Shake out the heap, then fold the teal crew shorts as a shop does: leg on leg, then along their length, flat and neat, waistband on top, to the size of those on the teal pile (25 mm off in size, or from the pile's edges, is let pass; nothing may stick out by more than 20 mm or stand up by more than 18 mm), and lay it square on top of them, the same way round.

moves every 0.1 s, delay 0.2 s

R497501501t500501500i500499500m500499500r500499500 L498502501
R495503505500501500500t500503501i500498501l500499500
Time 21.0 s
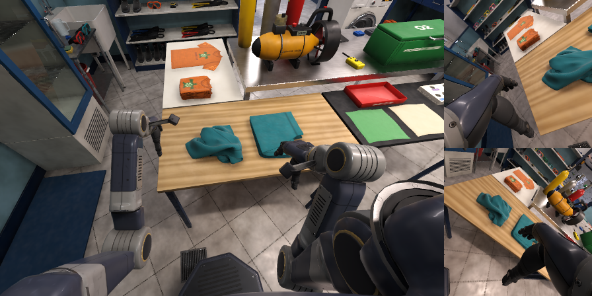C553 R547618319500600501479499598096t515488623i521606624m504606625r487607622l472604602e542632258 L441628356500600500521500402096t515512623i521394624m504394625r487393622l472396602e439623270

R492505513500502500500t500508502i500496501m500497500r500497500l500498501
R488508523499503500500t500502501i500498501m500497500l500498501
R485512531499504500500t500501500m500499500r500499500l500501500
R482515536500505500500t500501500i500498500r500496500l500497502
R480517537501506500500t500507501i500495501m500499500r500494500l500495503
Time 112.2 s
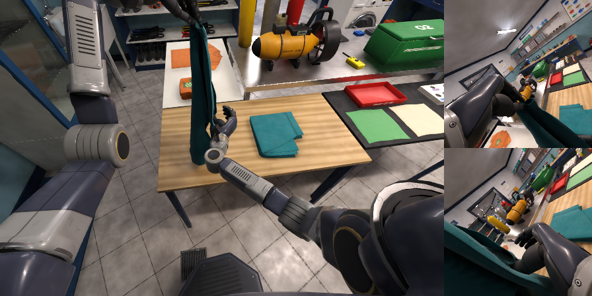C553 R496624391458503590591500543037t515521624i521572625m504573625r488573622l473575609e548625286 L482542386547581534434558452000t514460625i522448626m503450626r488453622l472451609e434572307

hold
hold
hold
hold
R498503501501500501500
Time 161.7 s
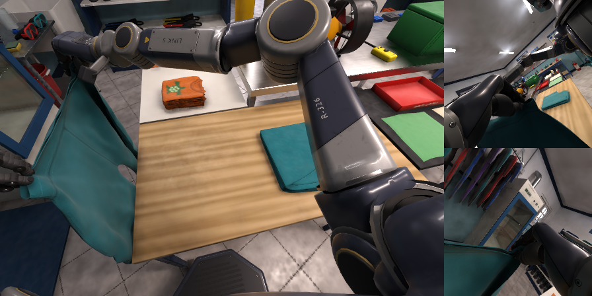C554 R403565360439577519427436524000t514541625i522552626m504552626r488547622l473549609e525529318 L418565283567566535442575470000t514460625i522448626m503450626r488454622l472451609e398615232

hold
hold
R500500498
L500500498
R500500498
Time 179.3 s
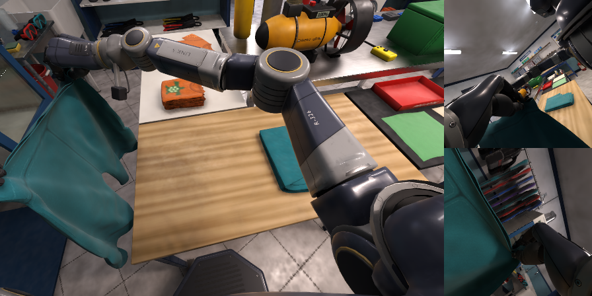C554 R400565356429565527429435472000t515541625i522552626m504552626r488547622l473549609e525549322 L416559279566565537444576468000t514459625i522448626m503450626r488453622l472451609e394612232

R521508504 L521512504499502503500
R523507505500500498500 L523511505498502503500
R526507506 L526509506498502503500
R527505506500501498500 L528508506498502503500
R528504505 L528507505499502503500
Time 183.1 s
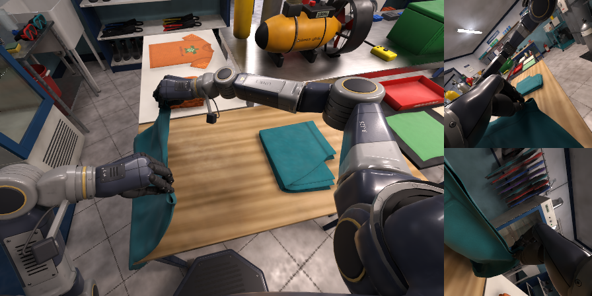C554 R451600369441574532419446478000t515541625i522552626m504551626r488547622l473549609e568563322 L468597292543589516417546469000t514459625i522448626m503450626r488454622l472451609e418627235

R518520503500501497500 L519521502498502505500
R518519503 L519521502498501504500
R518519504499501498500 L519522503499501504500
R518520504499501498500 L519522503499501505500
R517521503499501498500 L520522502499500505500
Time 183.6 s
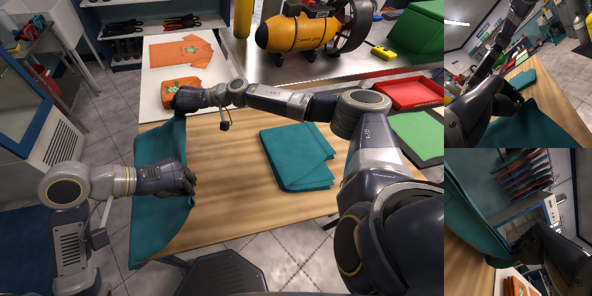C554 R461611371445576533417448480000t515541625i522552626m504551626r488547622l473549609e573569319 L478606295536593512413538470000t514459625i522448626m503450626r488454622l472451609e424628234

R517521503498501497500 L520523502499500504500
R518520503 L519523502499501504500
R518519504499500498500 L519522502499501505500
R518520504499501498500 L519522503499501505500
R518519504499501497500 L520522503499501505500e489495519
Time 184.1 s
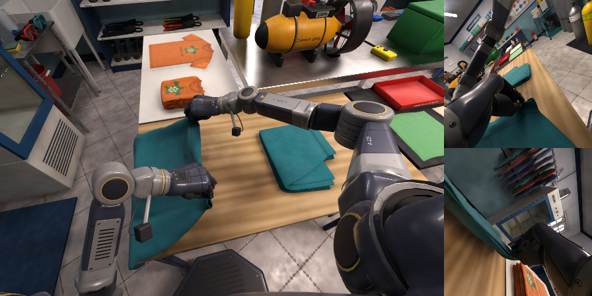C554 R472623374448579532415451482000t515541625i522552626m504552626r488547622l473549609e577574317 L490619298527596509409529470000t514459625i522448626m503450626r488454622l472451609e428629234

R518519503499500497500 L520522502499501504500e489495521
R519518503499501498500 L520521502499501504500
R519517503498501498500 L521520503499500504500
R519515503 L522519503499500504500
R520514504499501498500 L522518503499501504500
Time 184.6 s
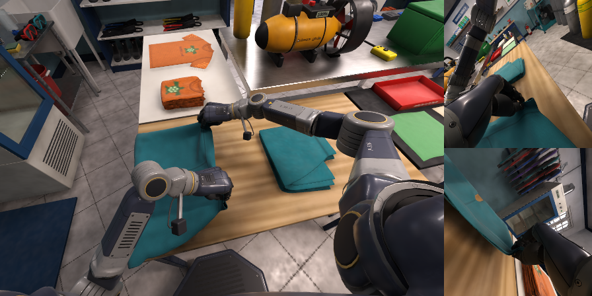C554 R483634377451582530413454485000t515541625i522552626m504552626r487547622l473549609e580578314 L501630300518598506406519471000t514459625i522448626m503450626r488454621l472451609e426628240

R520513504499501497500 L522517503499501504500
R520512503499501497500 L522516504499501504500
R521511504499501497500 L523515504499500504500
R522510504499501496500 L524513503499500504500
R522509503499501495500 L525513504500500503500
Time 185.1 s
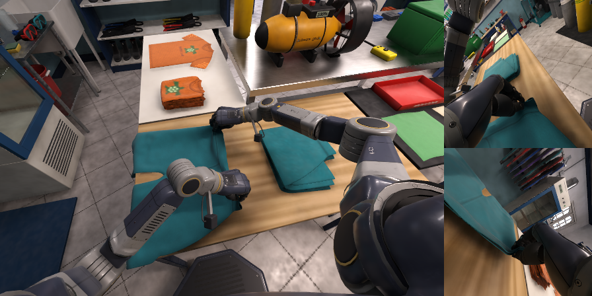C554 R494642379455585529411457487000t515541625i522552626m504552626r487547622l473549609e582581312 L513640303510599503405510472000t514459625i522448626m503450626r488454621l472451609e425625253

R522508503499501495500 L525512504500500503500
R521506503499501496500 L524511503499500503500
R519505503499501497500 L523509503499500503500
R515504502499501497500 L518507503
R511502501 L512505501500500501500
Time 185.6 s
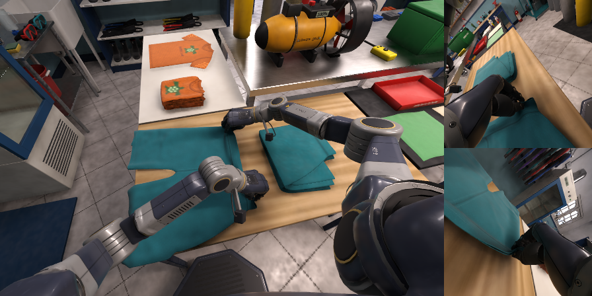C554 R507647382462588527408463490000t515541625i522552626m504552626r487547622l473549609e584580311 L526647306503600501404503472000t514459625i522448626m503450626r488454621l472451609e432620267

R505500499500501498500 L506503499
R501500498 L501501498
hold
hold
R499499498
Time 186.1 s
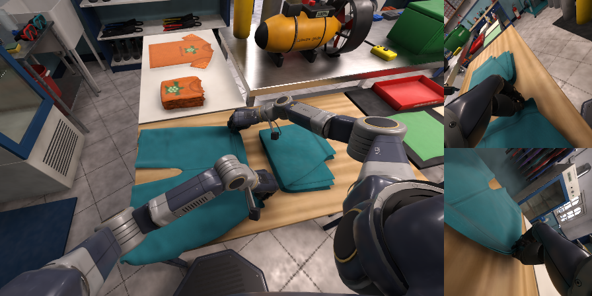C554 R512649383465590526406466491000t515541625i522552626m504552626r487547622l473549609e584579311 L533649307500600500404500472000t514459625i522448626m503450626r488454621l472451609e436618271

R500499499 L500501499
R503500500500499501500 L503501500500500501500
R505501501499499502500 L505502501500501503500
R507502502498500502500 L507503503499502504500
R509502503498499501500 L509504503499502504500
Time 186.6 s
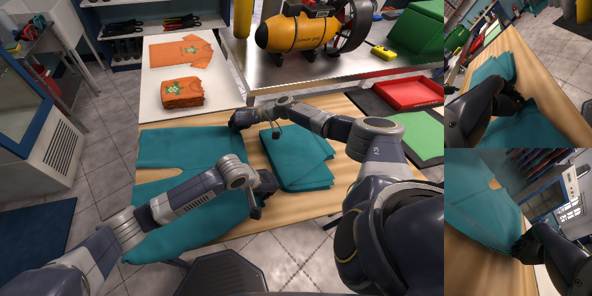C554 R513649384464590526407466491000t515541625i522552626m504552626r487547622l473549609e584579311 L533649308500600500404500472000t514459625i522448626m503450626r488454621l472451609e437617272

R509502502498499502500 L510504503499502504500
R509503502498499502500 L510505503499502504500
R509503502497499502500 L510505503499502504500
R508503501497499503500 L510505503499502503500
R507502498497499503500 L509506503499502503500
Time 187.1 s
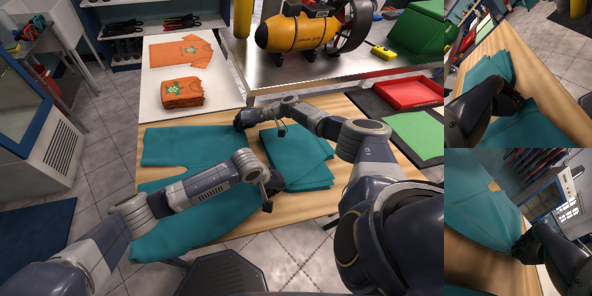C554 R518651387460589521408461491000t515541625i522552626m504552626r487547622l473549609e580582312 L539651310491600498403490476000t514459625i522448626m503450626r488454621l472451609e444612279

R505500495498499502500 L507505502500501503500
L505504500
R499498493 L503503499500500501500
hold
hold
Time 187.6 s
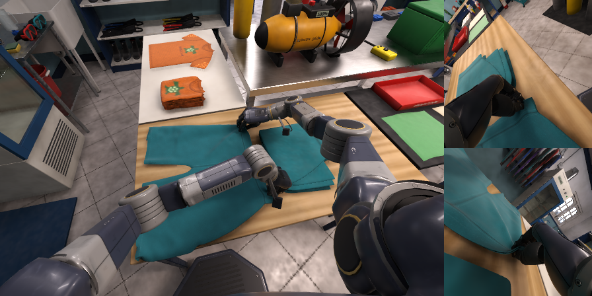C554 R522652388456588517410457491000t515541625i522552626m504552626r487547622l473549609e572585315 L543653312486599497403486478000t514459625i522448626m503450626r488454621l472451609e451608282

hold
R499497493t504530485i497480491m501491495r500501500l499501500 L499502498t504469485i498519492m502508495r500498500l500499500
R500497493t502518492i498489495m501495497r500503500l499503500 L500501499t503481492i498511495m501504497r500496500l500497500
R501497494t501498498i499506500m500507499r500509500l499512500 Lt501502498i500496499m501492499r500491500l499489501
R501498494t500498499i499502499m500502499r500507500l501505500 L500501499t502501499i501499499m500497499r500493500l500495500
Rt501489500i500510499m500511499r500512500l500512500 Lt502510500i501490499m501489500r500489500l501491500
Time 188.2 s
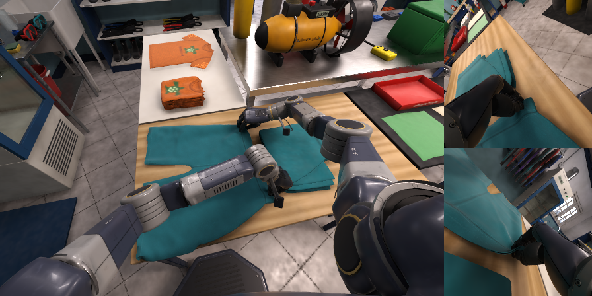C554 R522653388456588517410457491000t515541625i522553626m504552626r488549622l472551609e572585315 L544654313485599497404485478000t513459625i520447626m503449626r488452621l473450609e452607283

Rt501486501i500513499m500511500r500507499l500507500 L500500498t502513500i501487499m501488500r500488500l500492499
Rt500488500i499512499m500509500r500508500l500506500 Lt501514499m500491500r500491500l500494499
Rt500496500i500504500m500503500r500505500l500505500 Lt500505499i500496500m500494500r500494500l500493500
Rt500498500 Lt499500500m500495501l500495500
Ri500497501r500502500
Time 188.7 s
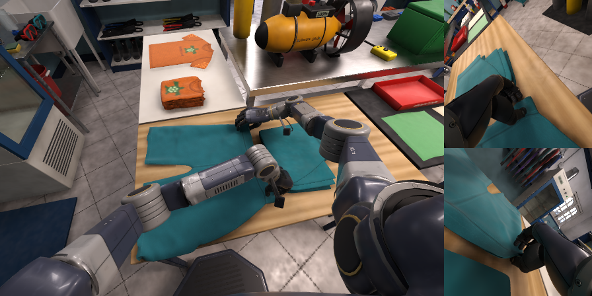C554 R523653388456588517410457491022t515529624i521567625m504565625r487562621l472564609e571585315 L544654313485599497404485478023t516473624i522433625m504437624r488436621l472437609e452607283

Lt500498501m500495502
Ri500499500 Lm499495502
R500496493t500498501r500501500l500501500 L500500499m499494502
R504494493i500501500 L502498499
R508492494t500498501i500502500m500502500r500502500l500502500 L504496500t500502500i500499501m499493502r500498500l500498500
R510489495 L506493500e512488508
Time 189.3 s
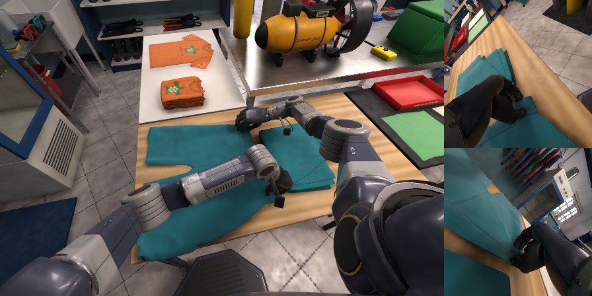C554 R523652388456588517410457491021t515528624i521564625m504565625r487565622l472567609e572585315 L544654313485599497404485478021t515471625i521435625m504436625r488435621l473433609e452607283

R510486496500501499500t500499500i500502500m500503500r500502500l500502500 L505490500i500498500m500494500r500498500l500498500e510488508
R508484495499501499500 L503488499501499499500t500501500e508491506
R506484496498502499500t500499499i500502500r500502500l500502500 L501487498501497497500t500502500i500498500r500498500l500498500
R504483497497503499500r500501500 L498486497501496496500m500501500
R503481497497504498500t500499500i500502500m500501500r500501500l500502500 L496485495502495495500t500502500i500498500m500503500
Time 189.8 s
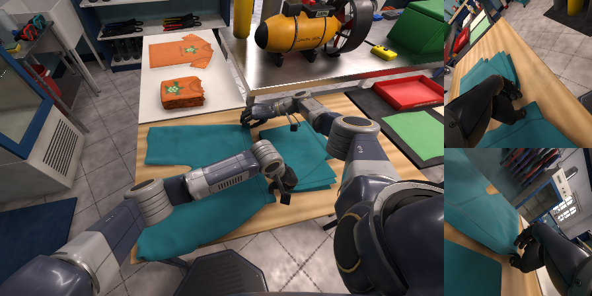C554 R529648389457589517410458492026t515526625i521567625m504568625r487568622l472569609e575582315 L547649313486599497404486478027t515473625i521433625m503429626r488432621l473431609e454604285

R502480497497504498500i500501500r500501500 L496484495502494495500l500499500
R502480497496504498500t500498500i500501500m500502500 L495484494501494495500t500501500r500499500l500499500
R501480498497504498500m500501500r500501500 L494484494501495496500t500501500
R500482498498503499500i500501500m500501500r500501500l501501500 L493486495502496497500t500501500i500499500l500499500
R498486497498502499500 L494489494501497497500
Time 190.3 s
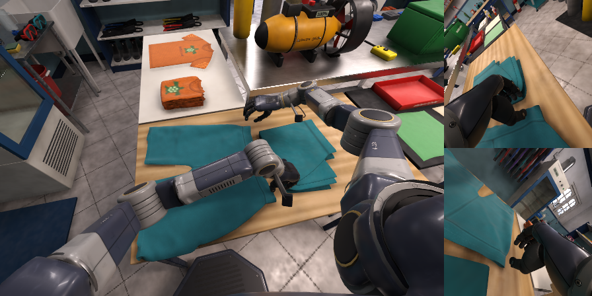C554 R532640391460591514408460499029t515525625i521569625m504569625r487569622l472571609e581575314 L547641312494600499405494469029t515475625i521431625m504430626r488431621l473429609e450607284

R498491497498502499500l500501500 L495494495500498498500
R498495497
hold
L499500499
R499499495
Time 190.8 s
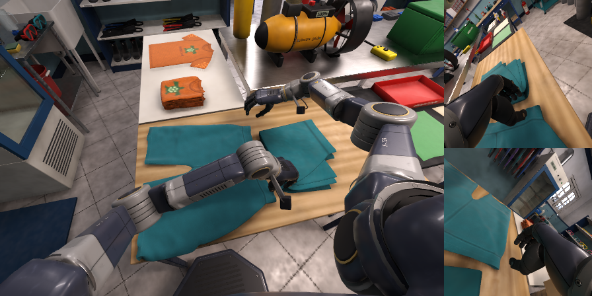C554 R532633392463592512408462506031t515524624i521570625m504570625r487570622l473572609e584571313 L545635310500600500407500463031t515476625i521430625m504430626r488430621l473428609e447608282

hold
hold
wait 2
R499498495 L499500497
R500497494 L500500496
R500497495 L500500496
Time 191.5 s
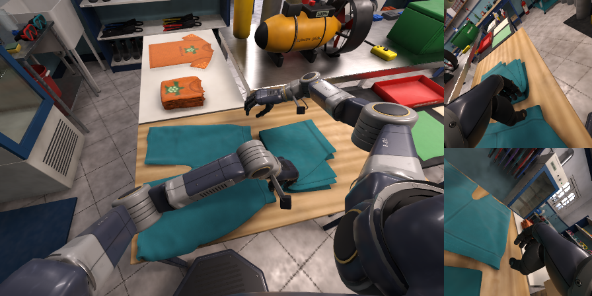C554 R532633391463592512408462506031t515524624i521570625m504570625r487570622l472573609e584571313 L545635310500600500407500463031t515476625i521430625m504430626r488430621l473428609e447608283

hold
hold
L491497497t500501500m500499500r500499500
L481493495501499499500i500499500l500499500
L472491494
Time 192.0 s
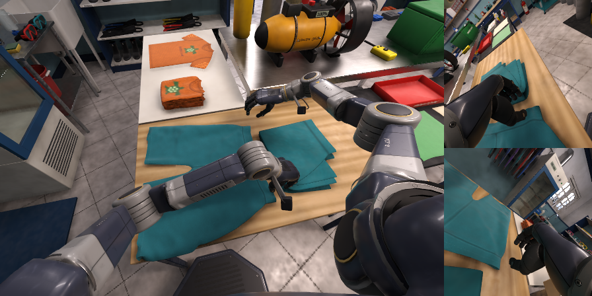C554 R533632391463592512408462506031t515524624i521570625m504570625r487570622l472573609e585571313 L545635310500600500407500463031t515476625i521430625m504430626r488430621l473428609e447608283

L466489492500500499500t500502500i500499500m500498500r500498500l500498500e479504494
L462488491500501498500e476505492
L459488491501500498500i500498500l500498500e475507488
L458490491501500499500
L458491490500500499500t501502500m500499500r500499500
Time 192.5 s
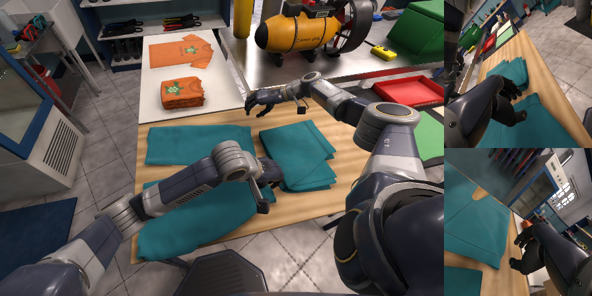C554 R533632391463592512408462506031t515524624i521570625m504570625r487570622l472573609e585571313 L530629307503600501407503463034t514478625i521429625m504428626r488428621l473426609e435613277

L458493489500500499500l500499500
L458495489500500499500i500499500m500498500r500498500l500498500
L458496489500500499500t500501500
L458497489501500499500t500502500i500498500m500498500r500498500
L458499489500501499500
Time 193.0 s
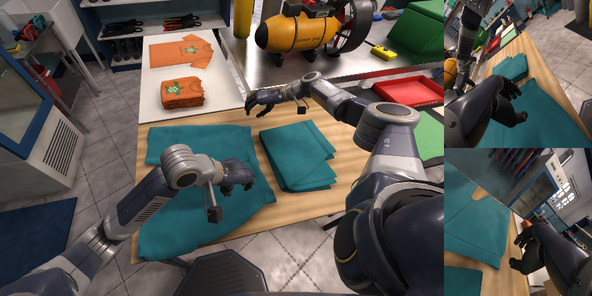C554 R533632391463592512408462506031t515524624i521570625m504570625r487570622l472573609e585571313 L508624303506600503408507462038t515480624i521427625m504427626r488426621l473424609e423620263

L459500488500501499500t500502500i500498500l500499500e493507473
L458502487501500498500r500499500e500508468
L458503486501499497500t500501500m501498500r500499500l500498500
L458505485501499496500t500501500r500499500
L458507484501500496500t500502500i500499500r500498500l500498500
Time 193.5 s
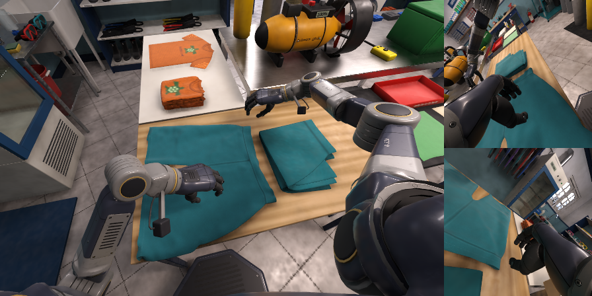C554 R533632391463592512408462506031t515524624i521570625m504570625r487570622l472573609e585571313 L488622298510599505408511462042t515482624i521425625m503425626r488425621l473423609e421627241

L458509485501500496500
L461510486501500496500t500501500
L475508490501500497500
L491506494
L498504496e485500499
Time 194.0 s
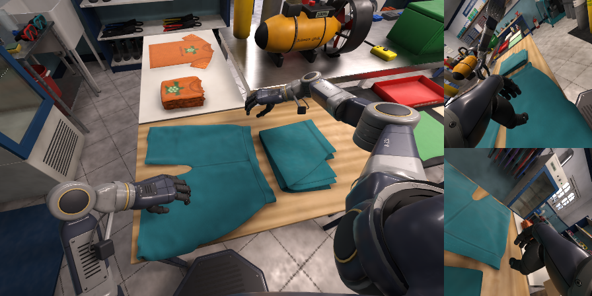C554 R533632391463592512408462506031t515524624i521570625m504570625r487570622l472573609e585571313 L465624292519598509410521461045t515483624i521424625m504423626r488422621l473420609e443631224

L499503496499501501500e477500498
Le469499494
Le453496488
Le446492485
Le451489489
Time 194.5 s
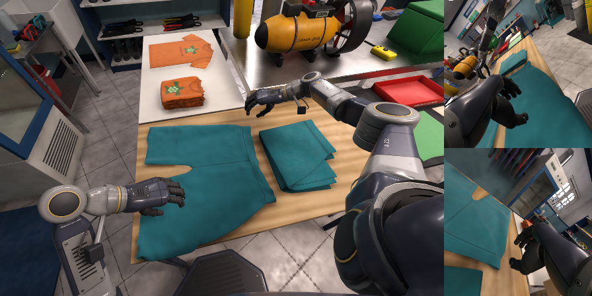C554 R533632391463592512408462506031t515524624i521570625m504570625r487570622l472573609e585571313 L462625291520598508410521462045t515483624i521423625m504423626r488422621l473420609e441631223

L500502497e456488495
L500501498e458486499
L499501498501499500500e459483502
L499501498e460481504
L499501498501500499500e460478507
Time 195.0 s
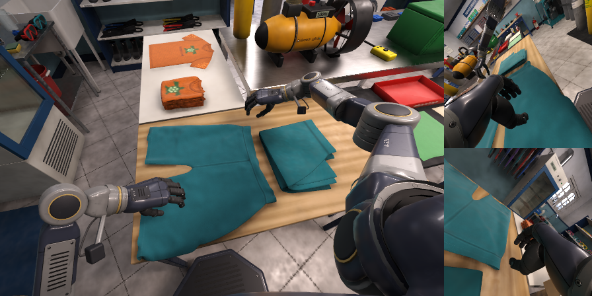C554 R533632391463592512408462506031t515524624i521570626m504570625r487570622l472573609e585571313 L463625291519598508410521462045t515483624i521423625m504423626r488422621l473420609e415625216

Le461476509
Le464474511
Le465471514
Le467469516
Le470468518
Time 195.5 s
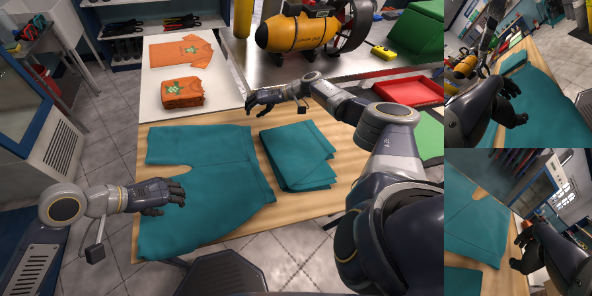C554 R533632391463592512408462506031t515524624i521570625m504570625r487570622l472573609e585571313 L463625291520598509410521461045t515483624i521423625m504423626r488422621l473420609e394611214

Le472466521
Le474464522
Le478464524
L488504495501500498500t500501500i500499500m500499499l500499500e487473506
L471509490501499496500t500501500m500500499l499500500
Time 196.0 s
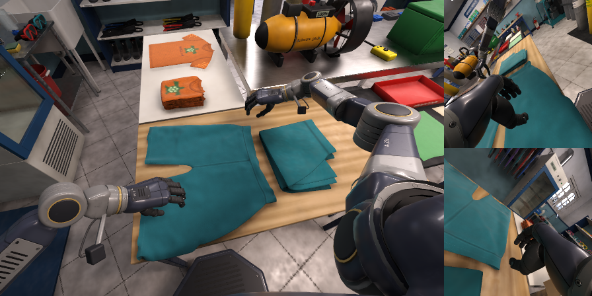C554 R533632391463592512408462506031t515524624i521570625m504570625r487570622l472573609e585571313 L463625291520598509410521461045t515483624i521423625m504423626r488422621l473420609e378591218

L461512487502499495500i499498500m500498500r500499500l500499500
L459514485503499495500i499499500m500499500
L459516485502499495500t500502500i500498500m500498500r500498500l500498500
L459518486502500495500t500501500i500499500r500499500l500499500e509499482
L461519487502500496500t500502500i500498500m500498500r500498500l500498500e499488492
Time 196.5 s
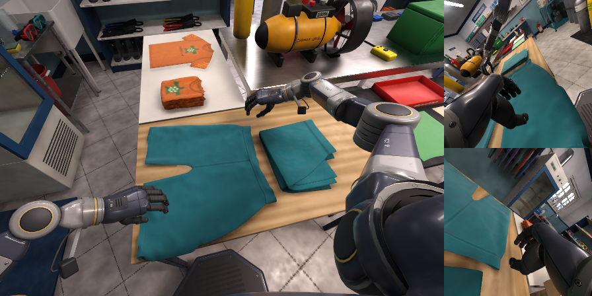C554 R533632391463592512408462506031t515524624i521570625m504570625r487570622l472573609e586571313 L451629287525596511412528461047t515484624i521422625m504422625r488422621l473420609e381586200

L463519487502500496500t500501500i500499500m500499500r500499500l500499500e494484498
L469516489501500496500i500499500r500499500e494491502
L476513491501499498500t500501500e495495504
L486509494501500499500e494497507
L494504497
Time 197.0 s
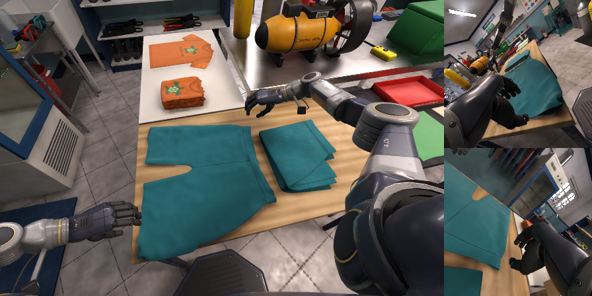C554 R533632391463592512408462506031t515524624i521570625m504570625r487570622l472573609e585571313 L429638281535592516416538461051t515486624i521420625m504420625r488420621l473418609e385582189

hold
hold
hold
L500501498
L504501497499501502500e491494509
L510501495498502504500t500499500i500501500e488489511
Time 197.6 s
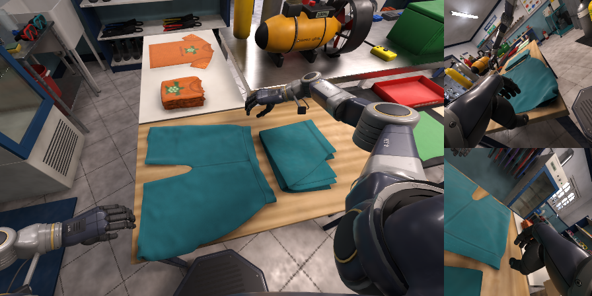C554 R533632391463592512408462506031t515524624i521570626m504570625r487570622l472573609e585571313 L426640279536592517417539461051t515487624i521420625m504420625r488420621l473418609e384581189

L516501493498503506500e487486513
L519501491498503507500r500501500l500501500e487486516
L520502490497504508500m500501500
L520503489496505509500m499500500r500502500l500502500
L518504489496505509500t501495500i500503500m500501500
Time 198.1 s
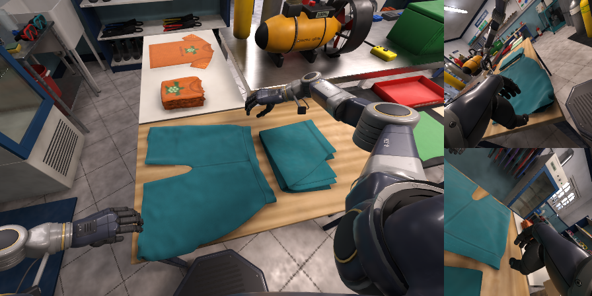C554 R533632391463592512408462506031t515524624i521570625m504570625r487570622l472573609e585571313 L433640277528595512412531463051t515486624i521421625m504420625r488420621l473418609e381575191

L515505488497505509500t500498500i500501500m500502500
L512506487497505509500t500496500i500502500m500501500
L510507486497505509500t500501500i500499500m500501500
L508512486497506508500i501500500e485489541
L506517488498506508500i500499500
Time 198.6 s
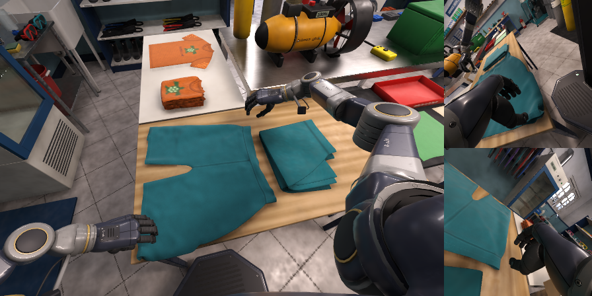C554 R533632391463592512408462506031t515524624i521570625m504570625r487570622l472573609e585571313 L442643271511599504405512471046t515483625i521422625m504422625r488422621l473419609e374566200

L503519492499504505500
L500518496500502502500
L498516498
L498512498
L498507498i500501500
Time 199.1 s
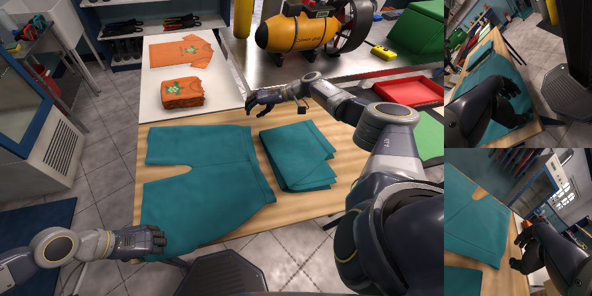C554 R533632391463592512408462506031t515524624i521570626m504570625r487570622l472573609e585571313 L445651266500600500402500478047t515484625i521422625m504422625r488422621l473419609e370564212

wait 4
L498501499
hold
hold
hold
L498502499
L498504499
L498505498
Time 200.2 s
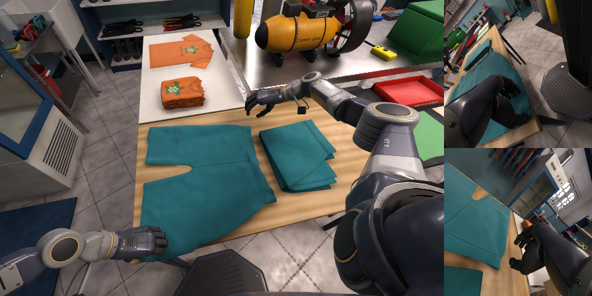C554 R533632391463592512408462506031t515524624i521570625m504570625r487570622l472573609e585571313 L445654266500600500402500479047t515484625i521423625m504422625r488422621l473419609e370566213

L498505498
L497506498i500499500
L497505498
hold
L497504499m500499501
Lt500499500
Li500498500
hold
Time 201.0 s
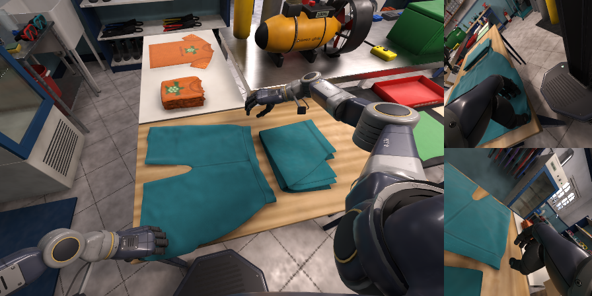C554 R533632391463592512408462506031t515524624i521570625m504570625r487570622l472573609e585571313 L445654267500600500402500479047t515485624i521422625m504423625r488422621l473419609e370567213

Lt500498500
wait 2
Lt500501500i501497501m499497501r500499500l500499500
L497505498m499496501
L496505498t500503500i501495501m499494501r500497500l500497500
Li500495500
L496504498t500504500i500495500m500494500
Li500495499
L497505498t500504500
Lt500504500
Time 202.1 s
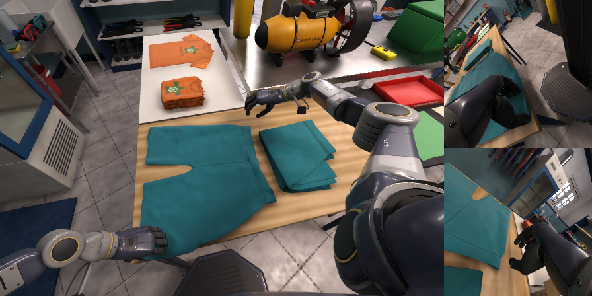C554 R533632391463592512408462506031t515524624i521570626m504570625r487570622l472573609e585571313 L444654267500600500402500479052t515485624i521419626m504419625r488419621l473417609e371567212

Lt500507500i500496500m500495501r500498500l500498500
L496505498
Lt500510500i500496500m500493501r500497500l500497500
L495505498m501493501
Lt501510500m501493501
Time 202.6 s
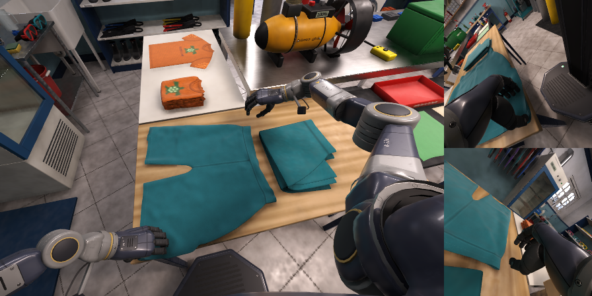C554 R533632391463592512408462506031t515524624i521570625m504570625r487570622l472573609e585571313 L444655266500600500402500479055t515487624i521416625m504417625r488417621l473415609e371567212

Lt501510500
Lt501512500i500497501m500492501r500498500l500499500
Lm500491501
L495505498t500512500l500499500
Li500499500l500499500
Lt500513499i500497499m499492500r500498500l500498500
